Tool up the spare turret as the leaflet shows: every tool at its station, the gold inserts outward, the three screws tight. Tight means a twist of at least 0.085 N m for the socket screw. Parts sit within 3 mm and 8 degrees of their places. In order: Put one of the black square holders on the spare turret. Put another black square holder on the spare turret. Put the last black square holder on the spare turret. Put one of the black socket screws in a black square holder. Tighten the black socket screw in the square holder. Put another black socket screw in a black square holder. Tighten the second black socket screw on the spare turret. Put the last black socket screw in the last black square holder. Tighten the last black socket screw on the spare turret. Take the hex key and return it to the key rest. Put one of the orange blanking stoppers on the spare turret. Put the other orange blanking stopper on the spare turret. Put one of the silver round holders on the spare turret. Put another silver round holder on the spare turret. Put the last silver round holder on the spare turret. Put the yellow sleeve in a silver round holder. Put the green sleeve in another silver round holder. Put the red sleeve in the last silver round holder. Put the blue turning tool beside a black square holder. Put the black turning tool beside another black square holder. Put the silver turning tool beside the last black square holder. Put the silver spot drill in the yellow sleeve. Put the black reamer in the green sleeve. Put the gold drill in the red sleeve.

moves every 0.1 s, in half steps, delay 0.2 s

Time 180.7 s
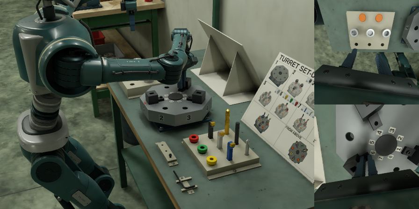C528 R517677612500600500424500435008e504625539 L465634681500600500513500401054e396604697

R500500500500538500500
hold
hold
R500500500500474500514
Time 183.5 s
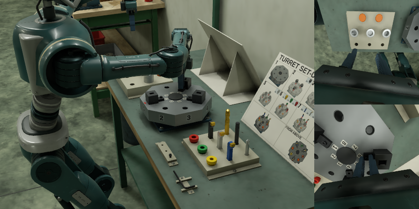C528 R517677613500600500512500599013e505619538 L465634681500600500513500401054e396604697

R500498500500430500500
R501500499500462500500
hold
hold
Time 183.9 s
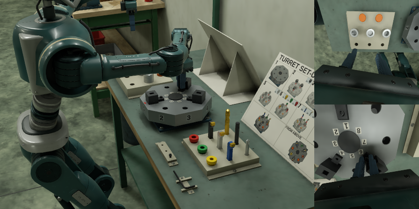C528 R517677613500600500446500584013e505619539 L465634681500600500513500401054e396604697

hold
R500500500500526500486
R501500501500554500500
R501500501500582500500e500498500
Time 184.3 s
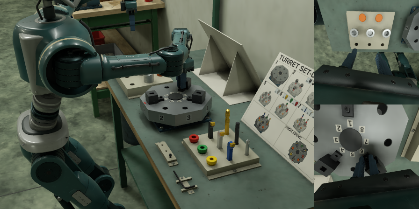C528 R517677613500600500442500581013e505619538 L465634681500600500513500401054e396604697

R501502501500604500500 Le497494500
R501502501500612500500
R501502501500614500500
R501500501500614500500
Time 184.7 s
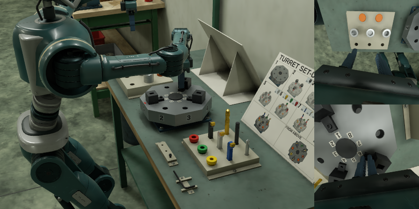C528 R517677613500600500494500600007e505618539 L465634681500600500513500401054e396603697

R500500500500614500500
R501500499500614500500
R501500499500614500500e501500501
R501502499500612500500
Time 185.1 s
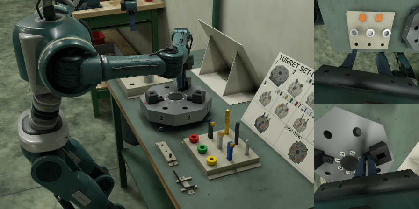C528 R517677613500600500571500570007e505620538 L465634681500600500513500401054e396603697

R501502499500614500500
R500502500500616500500
R500500500499614501500e499502501
R500502500499614501500
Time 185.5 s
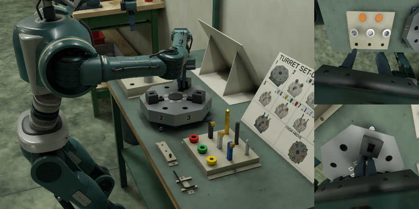C528 R518677613500600500600500493007e505621538 L465634681500600500513500401054e396603697

R500502500500614500500
R500502500500614500500
R500502500500614500500e499506499
R500502500500612500500
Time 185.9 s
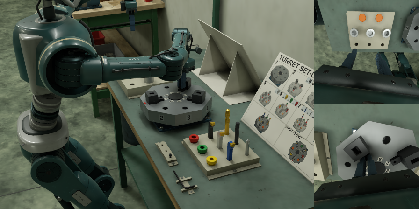C528 R518677612500600500560500420007e505622538 L465634681500600500513500401054e396603697

R500502500500612500500
R500502500500612500500e500502500
R500502500500614500500
R500502500500612500500
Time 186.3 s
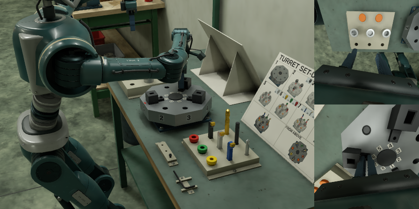C528 R517677612500600500480500402007e504624539 L465634681500600500513500401054e396603697

R500502500500610500500
R500502500500594500500
R500502500500570500500
R500502500500538500500e500500500
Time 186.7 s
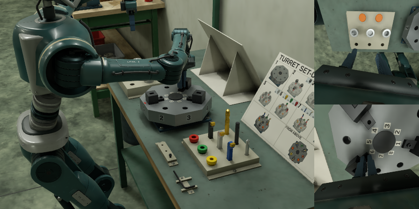C528 R517677612500600500414500449007e504625539 L465634681500600500513500401054e396603697

hold
hold
hold
R500500500500474500514
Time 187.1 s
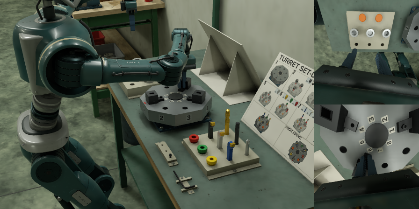C528 R517677612500600500402500480007e504626539 L465634681500600500513500401054e396603697

R500500500500444500506
R500500500500416500500
R501500501500396500500e501490499
R499500501500388500500
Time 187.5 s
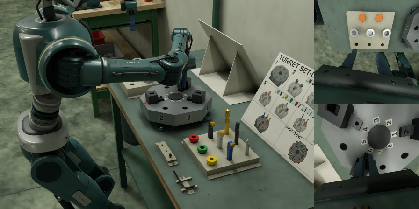C528 R517677612500600500408500462017e504626539 L465634681500600500513500401054e396603697

R499500501500386500500
R500500500500386500500e503488500
R500500500500386500500
R499500501500386500500
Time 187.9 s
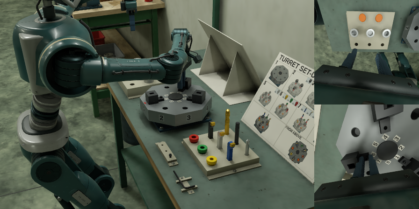C528 R517677612500600500464500407013e504624538 L465634681500600500513500401054e396603697

R498500504500386500500
R501500501500386500500e501490501
R501500499499386501500
R501500499500386500500
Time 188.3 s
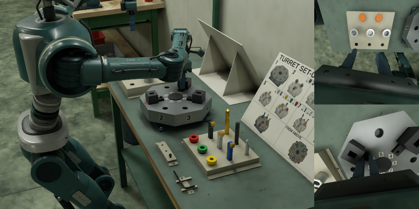C528 R517677612500600500546500411013e505623538 L465634681500600500513500401054e396603697

R500500500500388500500
R500500500500384500500e501490501
R500498500500384500500
R500498500500386500500
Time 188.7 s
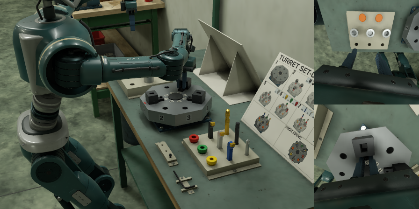C528 R518678612500600500597500476013e505622538 L465634681500600500513500401054e396603697

R500500500500386500500
R499500501500386500500
R497502503500386500500e500494500
R497502503500386500500
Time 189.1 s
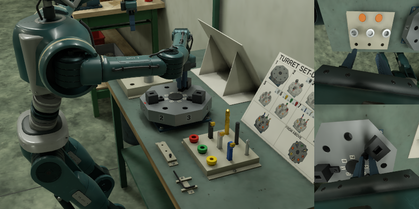C528 R518677612500600500582500557013e505620538 L465634681500600500513500401054e396603697

R500500500500386500500
R500500500500386500500e500494500
R500500503500390500500
R500498503500408500500
